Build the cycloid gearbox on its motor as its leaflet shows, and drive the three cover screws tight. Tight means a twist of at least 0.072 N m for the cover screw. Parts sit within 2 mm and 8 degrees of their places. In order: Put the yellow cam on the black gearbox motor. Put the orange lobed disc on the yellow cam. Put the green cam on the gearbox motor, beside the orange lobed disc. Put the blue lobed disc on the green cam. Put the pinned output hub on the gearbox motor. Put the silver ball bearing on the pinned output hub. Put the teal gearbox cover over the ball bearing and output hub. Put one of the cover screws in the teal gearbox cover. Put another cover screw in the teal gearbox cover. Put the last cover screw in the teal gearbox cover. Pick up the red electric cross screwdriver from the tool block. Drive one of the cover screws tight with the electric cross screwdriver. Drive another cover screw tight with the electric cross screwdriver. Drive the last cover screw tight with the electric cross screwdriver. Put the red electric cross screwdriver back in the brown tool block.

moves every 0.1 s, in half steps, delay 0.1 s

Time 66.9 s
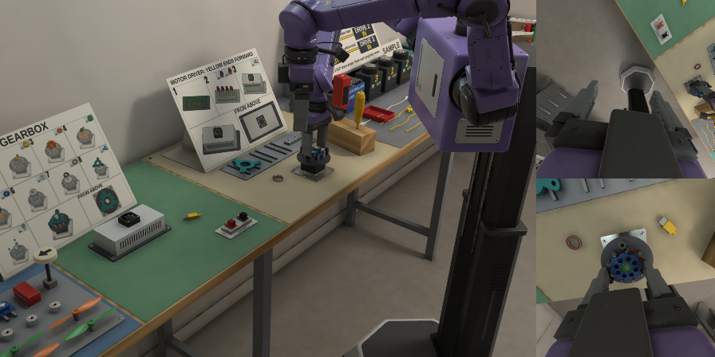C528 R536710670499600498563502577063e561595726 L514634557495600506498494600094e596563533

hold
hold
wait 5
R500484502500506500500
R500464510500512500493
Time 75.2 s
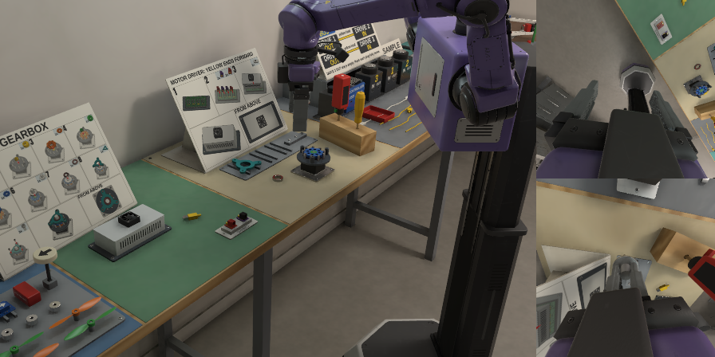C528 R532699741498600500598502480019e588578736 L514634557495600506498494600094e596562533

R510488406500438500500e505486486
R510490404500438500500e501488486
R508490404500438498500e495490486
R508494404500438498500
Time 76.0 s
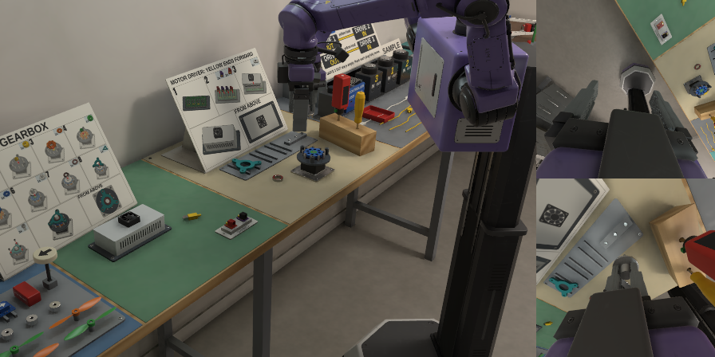C528 R534697711498600499589502546019e585574730 L514634557495600506498494600094e596562533

R506502404500438500500e471504485
R506504404500438500500
R506504404498440500500
R508506404498440500500
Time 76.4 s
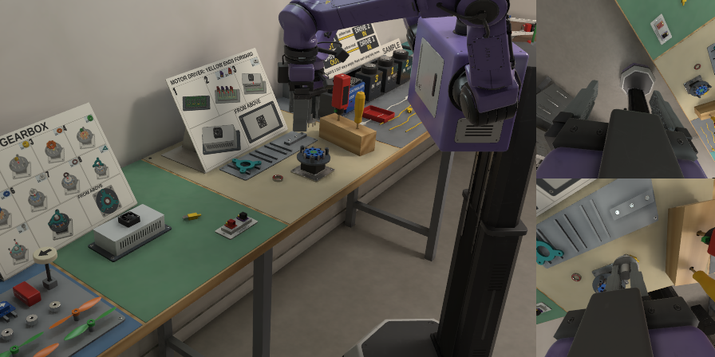C528 R535698695499600499569501573019e579575727 L514634557495600506498494600094e596562533

R508508406498438500500e459510472
R508514406498438500500e453514468
R508516406498438500500e449518466
R508518410498442500500e450518462
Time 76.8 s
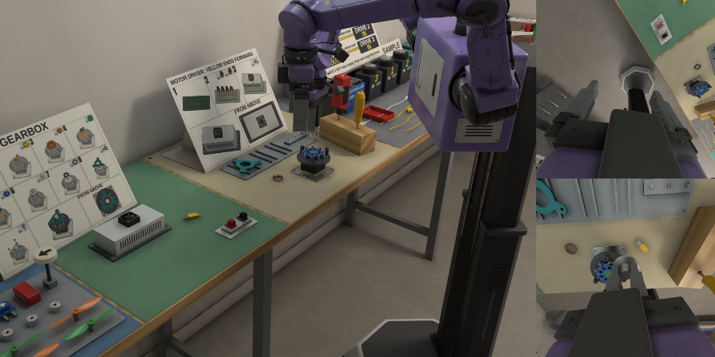C528 R536699682499600499545501589019e572576721 L515634557495600506498494600094e596562533

R506518418498448500500e454518462
R505522440498460500500e461520466
R504526460500474500500e467518475
R503522480e479514483
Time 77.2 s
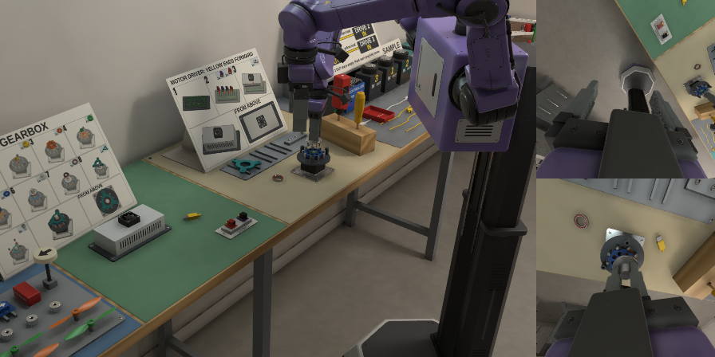C528 R537703670500600498521502598019e566579716 L514634557495600506498494600094e596562533

R502516492e486510489
R500510498e494504496
Re496502498
hold
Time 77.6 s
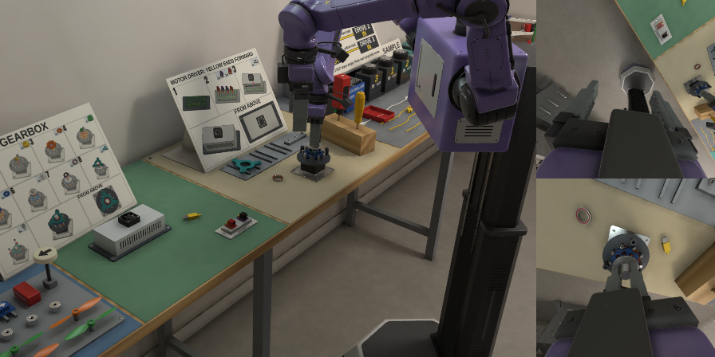C528 R537705670500600498519502598019e564581714 L514634557495600506498494600094e596563533

hold
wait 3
R502500502
R502502502
hold
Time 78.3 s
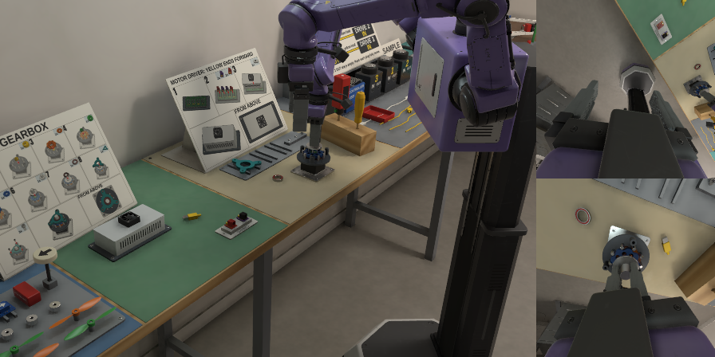C528 R537705670500600498519502598019e564581714 L514634557495600506498494600094e596562533

hold
R500508500
R500512500
R500514500
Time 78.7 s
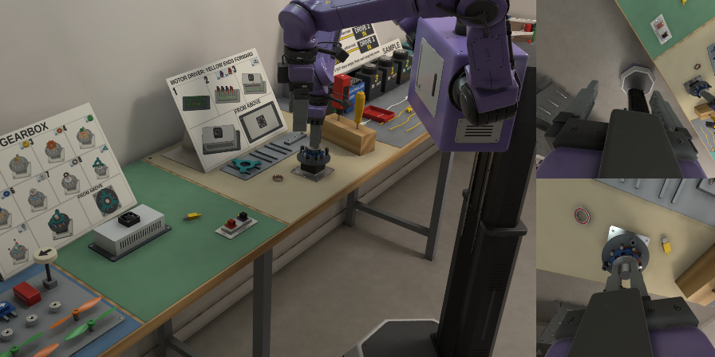C528 R537706670500600498520501598019e563581714 L514634557495600506498494600094e596562533

R500508500
hold
hold
hold
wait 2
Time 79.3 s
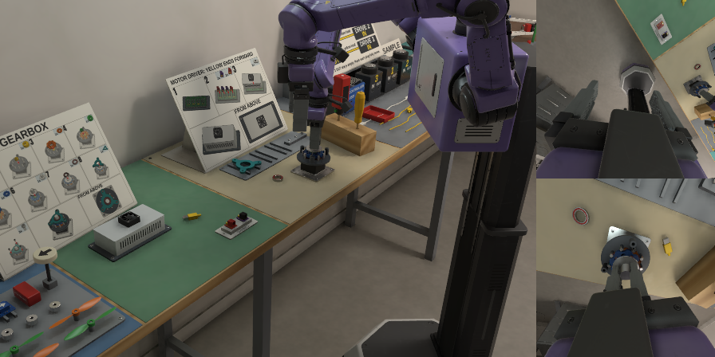C528 R537707670500600498520502598019e562581713 L514634557495600506498494600094e596562533

R500508500
R502514500
R502516500
hold
R500506500
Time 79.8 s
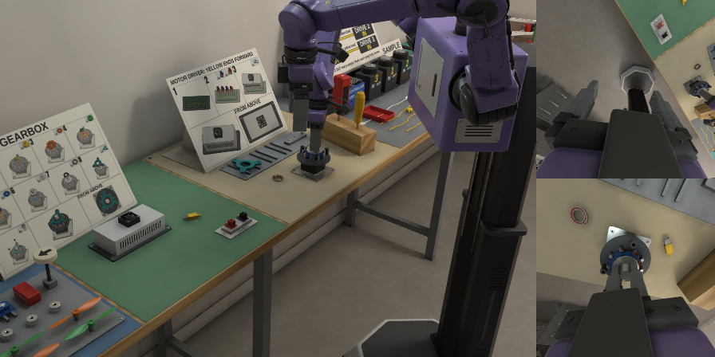C528 R537709670500600498519501598019e561582712 L514634557495600506498494600094e596562533

R500502500500500500515
R500502500500500500508
hold
hold
hold
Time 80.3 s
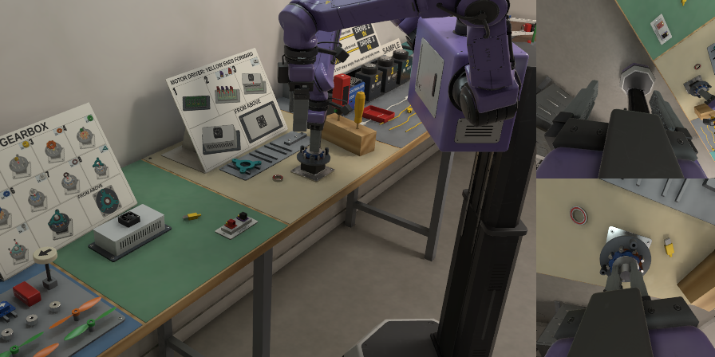C528 R537710670500600498519502598020e561582712 L515634557495600506498494600094e596562533

hold
hold
hold
R498478502
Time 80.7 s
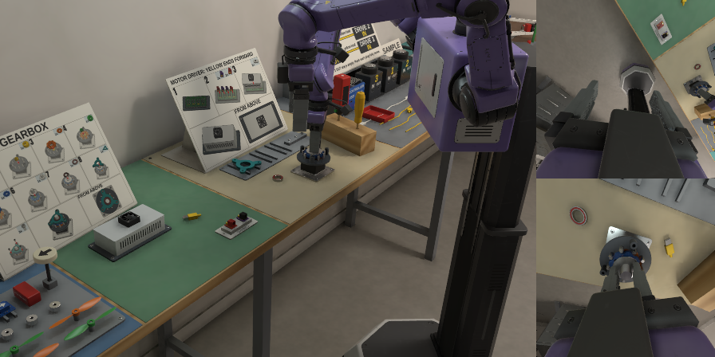C528 R537710670500600498519501598027e561583712 L514634557495600506498494600094e596562533

R492456504500500500517
R457444514e530490543
R421446521500498500500e520508547
R383458513500496500500e495528530
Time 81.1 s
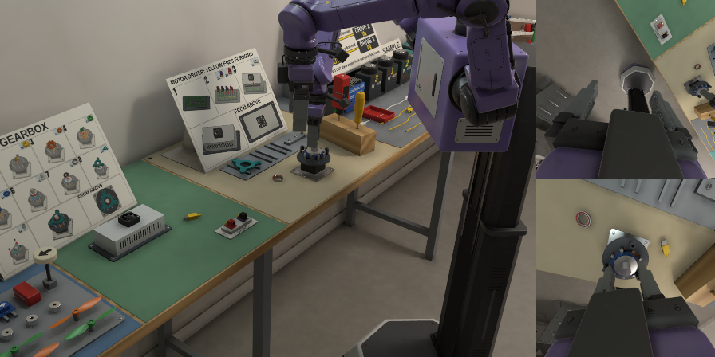C528 R532703672500600498519502598044e564581717 L515634557495600506498494600094e596562533

R366474496e470540501
R373508464500496500500
R395542435500496500500
R433574421
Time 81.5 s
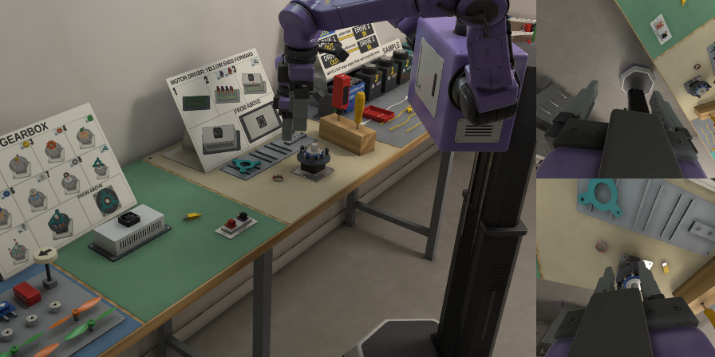C528 R513702669501600499517501598044e558588714 L514634557495600506498494600094e596562533

R467590420498496502500
R495584436498496502500
R508568454e470542457
R509546474
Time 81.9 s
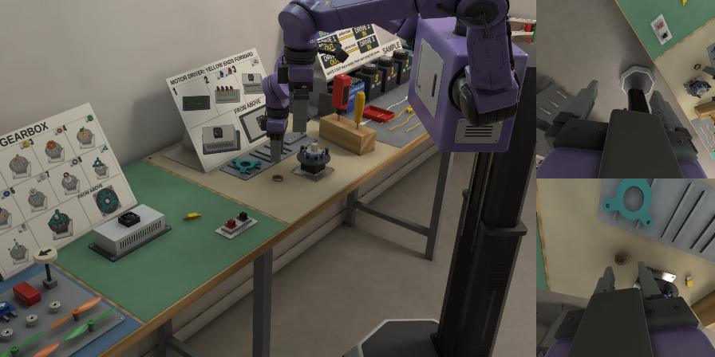C528 R509715657501600498515502599044e549597703 L514634557495600506498494600094e596562533

R507528488
R502514494
hold
hold
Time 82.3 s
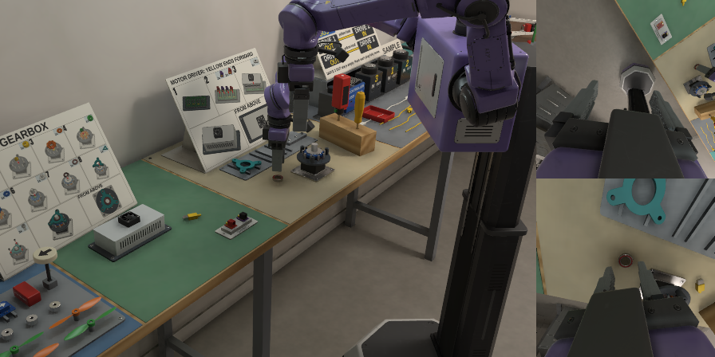C528 R509718656500600498515502599044e548599701 L514634557495600506498494600094e596562533

hold
hold
R502512500
R502526500
R502538500
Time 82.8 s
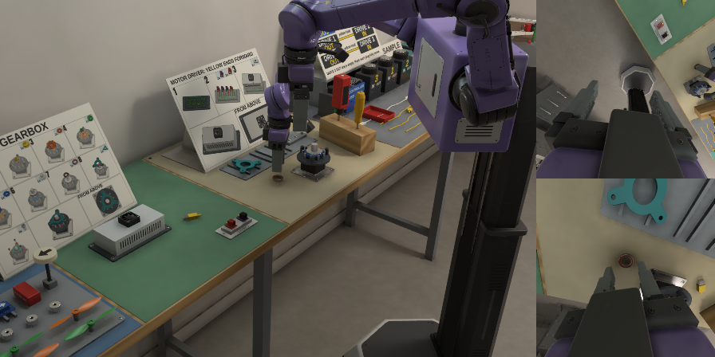C528 R510719656500600498515502599044e548600701 L515634557495600506498494600094e596563533

R502544500
R502540500
R502536500
R502524500
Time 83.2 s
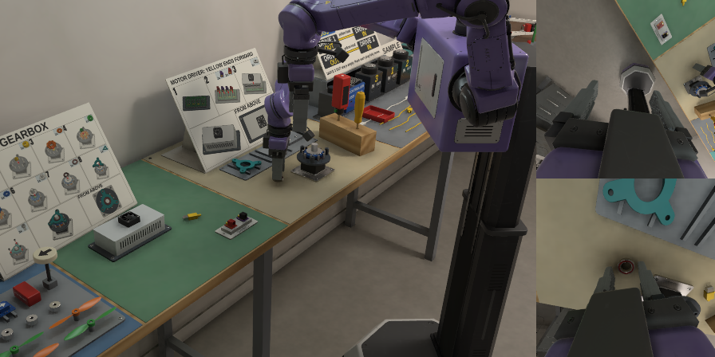C528 R510726656500600498515502599044e546604699 L514634557495600506498494600094e596563533

R500516500
R500508500
R500506500
hold
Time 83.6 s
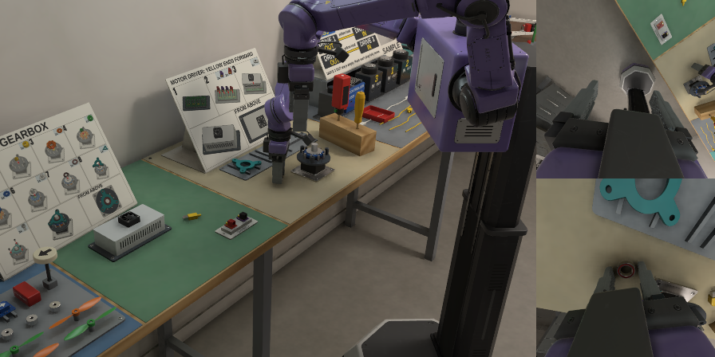C528 R510728656500600498515502599044e546605698 L514634557495600506498494600094e596563533

hold
R500500500
R500500500500500500460
R500500500500500500460
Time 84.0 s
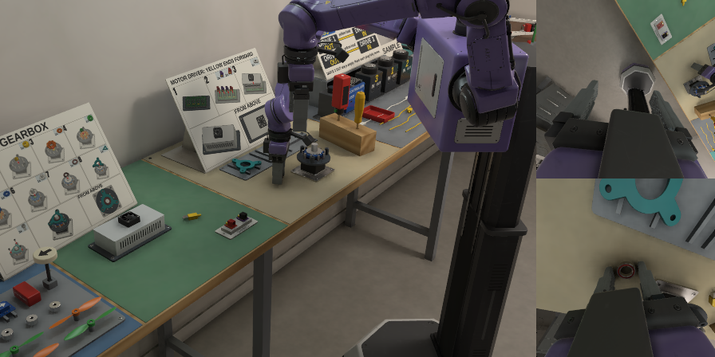C528 R510728656500600498515502599032e545606698 L514634557495600506498494600094e596563533

R500500500500500500468
hold
R500492500
R500480498e504490508
R500462498e509476514
R500446498e513466519
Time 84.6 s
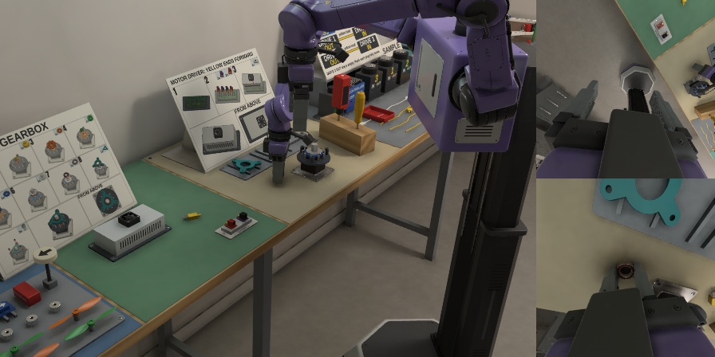C528 R510726656500600498515502599031e546604699 L514634557495600506498494600094e596562533

R500440500e515462517
R502446500e515466515
R502458500e512474511
R502472500e508484508
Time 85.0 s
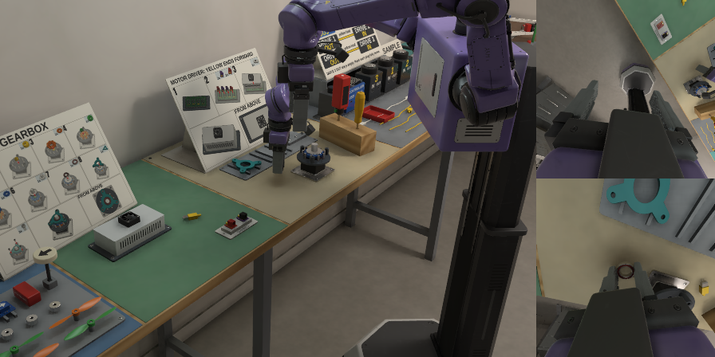C528 R510718656500600498515502599031e548599701 L515634557495600506498494600094e596562533

hold
hold
R500498500
hold
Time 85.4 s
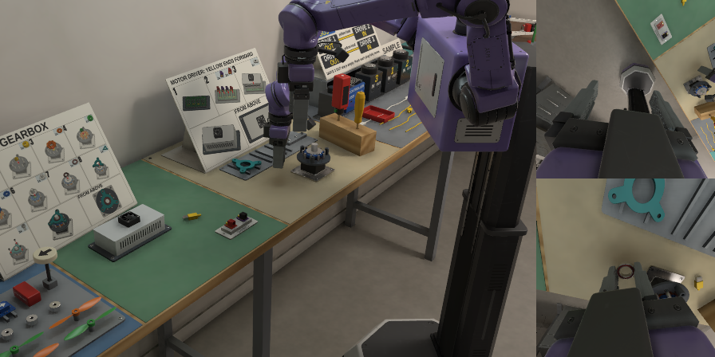C528 R510716656500600498515502599031e549598702 L514634557495600506498494600094e596562533

hold
R502478500
R504454502
R514420507
R525398513e546434538
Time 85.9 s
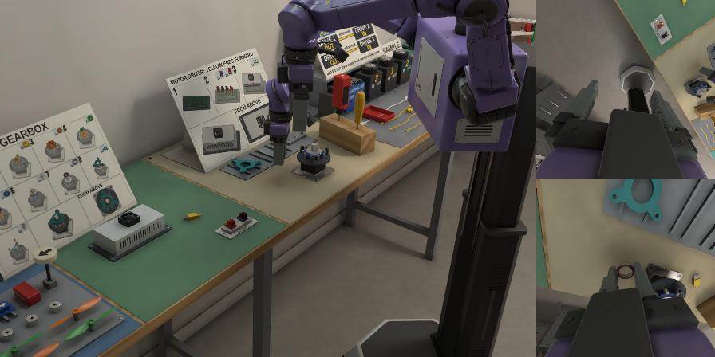C528 R510710656500600498515502599031e551594703 L514634557495600506498494600094e596562533

R551396526e560426551
R574410539e569430561
R596446552e569440561
R608482557e562456555
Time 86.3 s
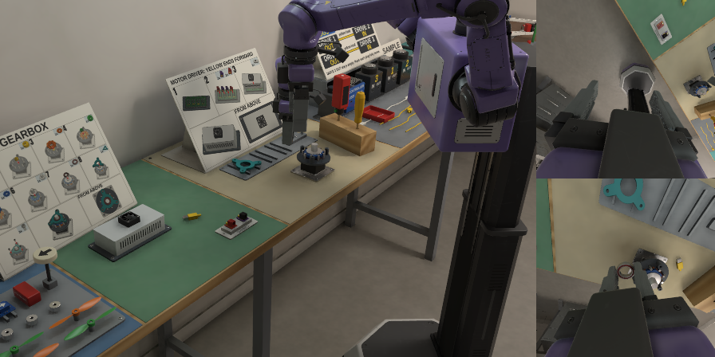C528 R520696661499600497515503599031e561582712 L514634557495600506498494600094e596562533

R604516555e544472540
R590538546e525486523
R565546533e506498508
R543544522e494506498
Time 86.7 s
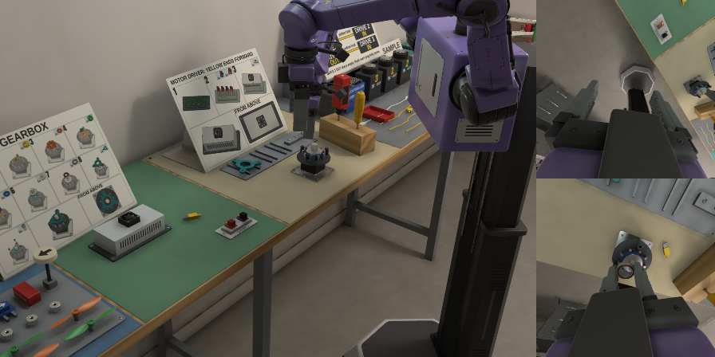C528 R534699669500600498515502599031e566579717 L515634557495600506498494600094e596562533

R522532511e490506494
R510520504e492506494
Re494504496
R502504500
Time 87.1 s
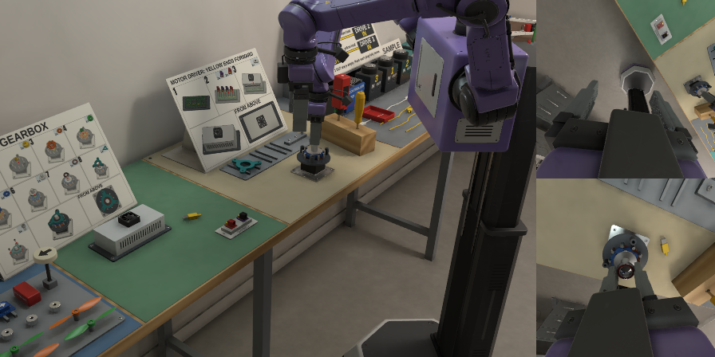C528 R537704670500600498515502599031e565580716 L514634557495600506498494600094e596562533

hold
hold
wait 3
R500502500
R502504500
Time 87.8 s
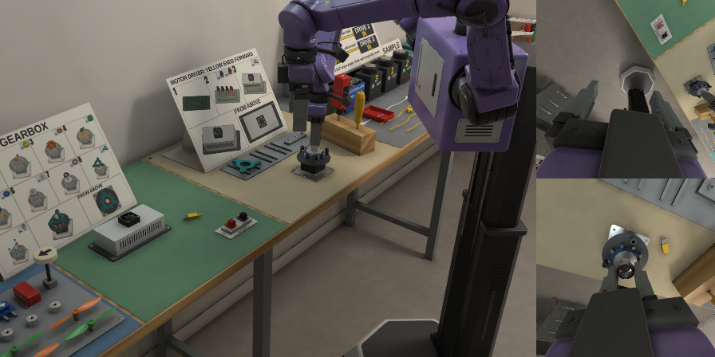C528 R537704670500600498515502599031e565580716 L514634557495600506498494600094e596562533

hold
R500504498
R500508498
R500514498
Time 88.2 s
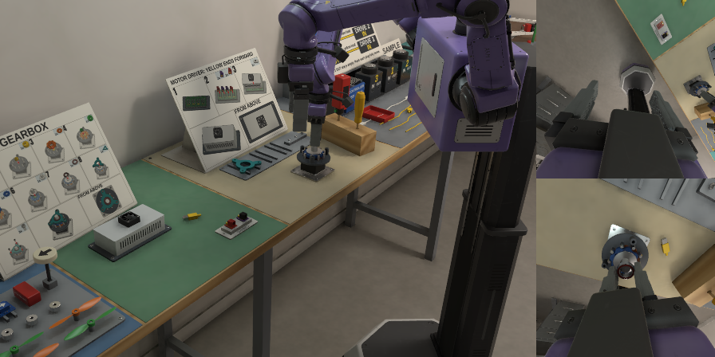C528 R537705670500600498515502599031e564580715 L514634557495600506498494600094e596562533

hold
hold
R500504500
hold
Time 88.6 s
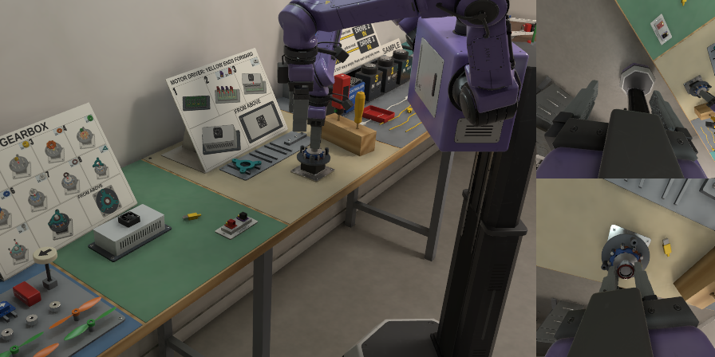C528 R537706670500600498515502599031e563581714 L514634557495600506498494600094e596562533

hold
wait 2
R500506500
R500514502
R500520502
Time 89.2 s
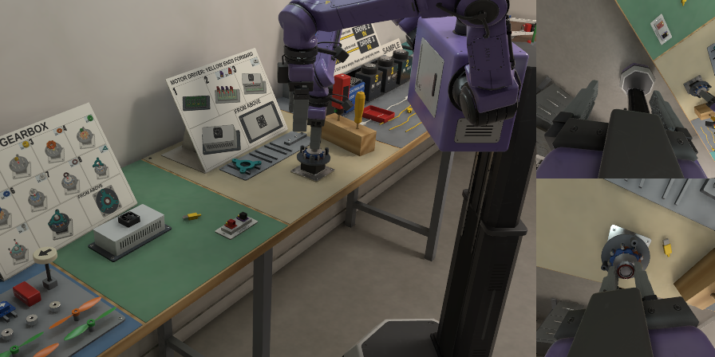C528 R537708670500600498515502599031e562581714 L515634557495600506498494600094e596562533

R500522502
R500518502
R498512500
R500506500
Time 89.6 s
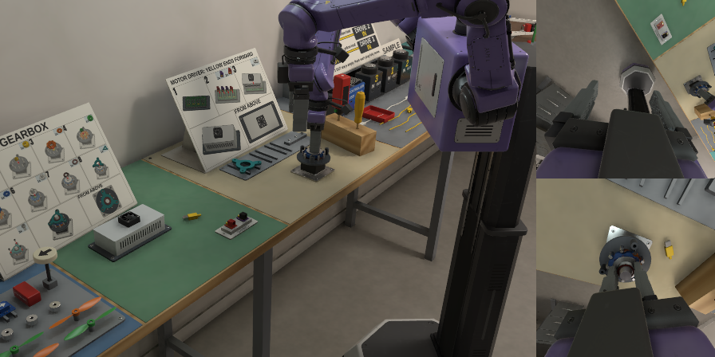C528 R537710670500600498515502599031e561583712 L514634557495600506498494600094e596562533

R500502500500500500514
R500500500500500500507
hold
hold
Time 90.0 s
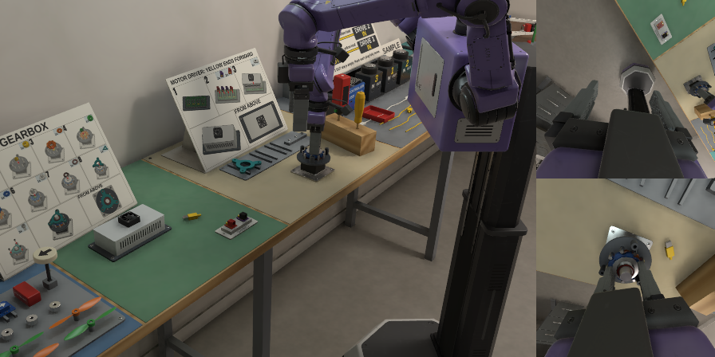C528 R537710670500600498515502599038e560583712 L514634557495600506498494600094e596562533

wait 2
R502478502e513492515
R496458502e527484525
R468444501e527486531
R434444497500500500540e515500525
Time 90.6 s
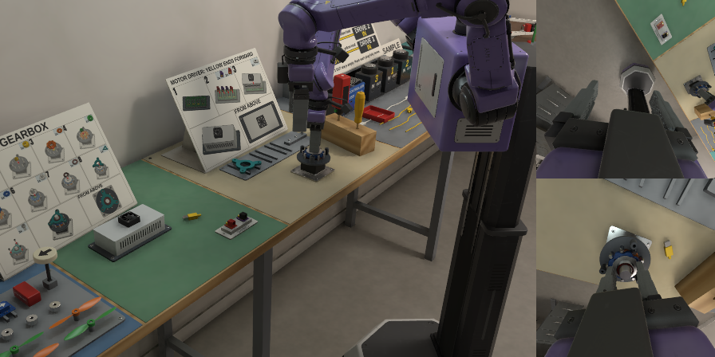C528 R536706670500600498515502599038e563581715 L514634557495600506498494600094e596562533

R398458495500500500540e491520514
R374478494500500500540e472538499
R360500494500500500518e455554486
R356520494e445566474
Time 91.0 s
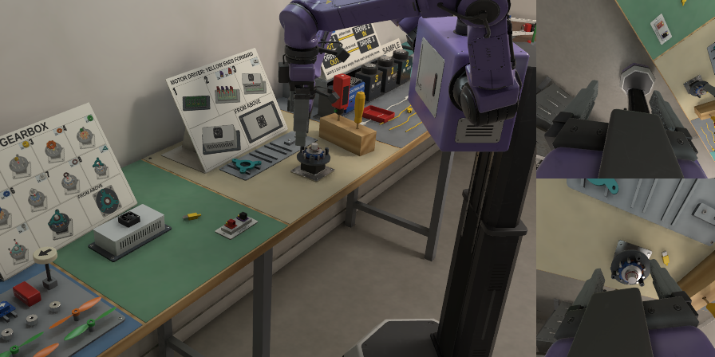C528 R521701670500600498515502599092e561586716 L515634557495600506498494600094e596562533

R358534496e439578465
R362546498e440586459
R372554498e442592455
R386560497e450590454
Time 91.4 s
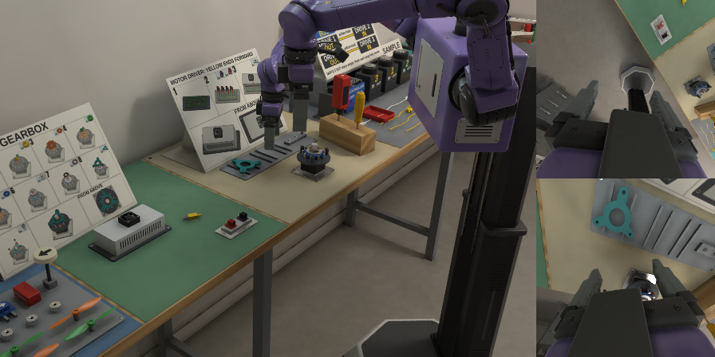C528 R497707669501600498515502599092e551598710 L515634557495600506498494600094e596563533

R414556498e462578460
R440548497e475560471
R468534499
R484522499
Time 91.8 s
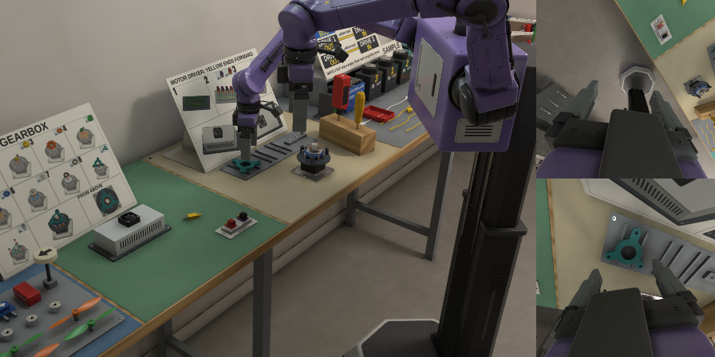C528 R485715669501600498515502599092e546609705 L514634557495600506498494600094e596562533

hold
hold
hold
hold
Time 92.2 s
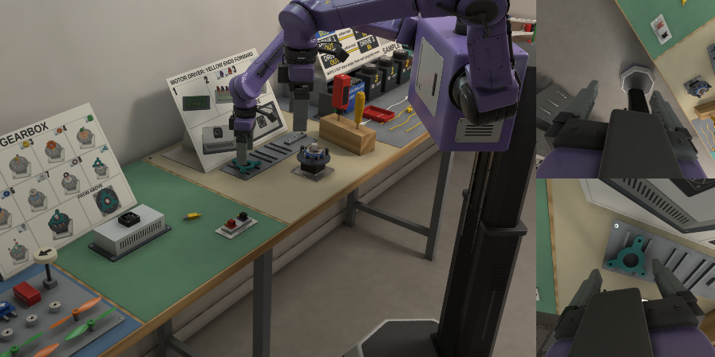C528 R485716669500600498515502599092e546611704 L514634557495600506498494600094e596562533

R500520500
R498538500
R498550500
R498548500
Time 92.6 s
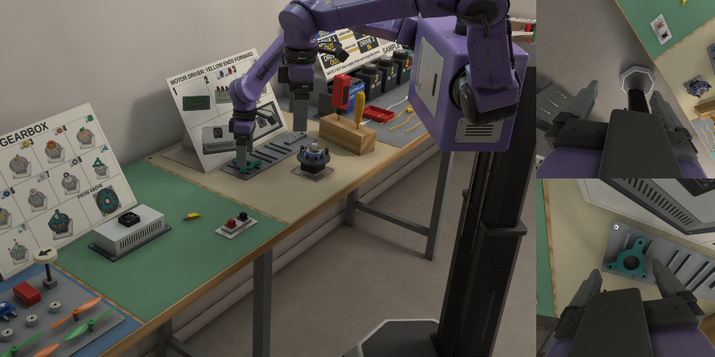C528 R484721669500600498515502599092e545613703 L515634557495600506498494600094e596562533

R498536500
R502522500
R500510500
R502506498
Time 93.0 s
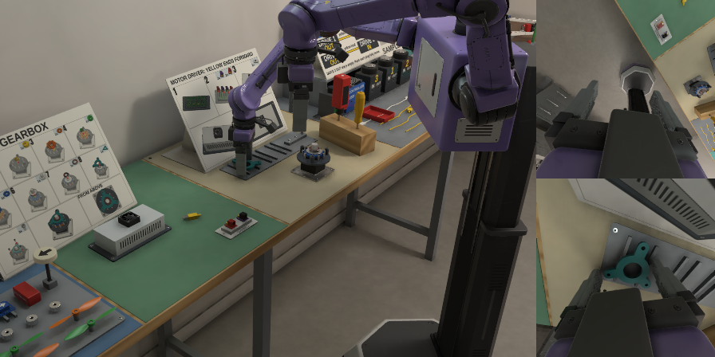C528 R484725669500600498515502599092e544616702 L514634557495600506498494600094e596562533

hold
hold
hold
R500500500500500500460
R500500500500500500460
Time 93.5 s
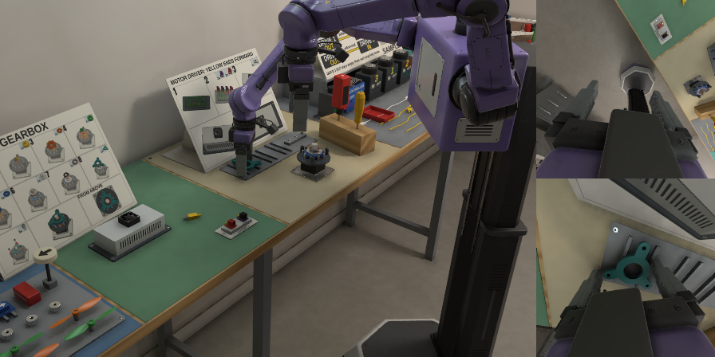C528 R484726669500600498515502599092e544617702 L514634557495600506498494600094e596562533

R500500500500500500460
R500500500500500500490
R500490500500500500490
R500474500500500500490
R500460500
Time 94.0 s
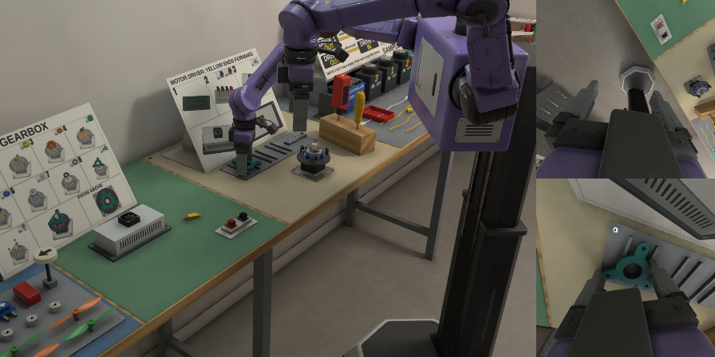C528 R484725669500600498515502599080e544616702 L514634557495600506498494600094e596562533

R502452500
R500454500e507474512
R502468500
R500482500
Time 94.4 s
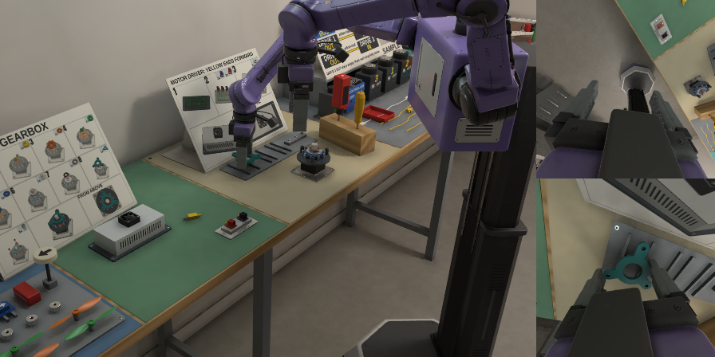C528 R484718669500600498515502599080e545611704 L515634557495600506498494600094e596562533

hold
hold
hold
R500476500
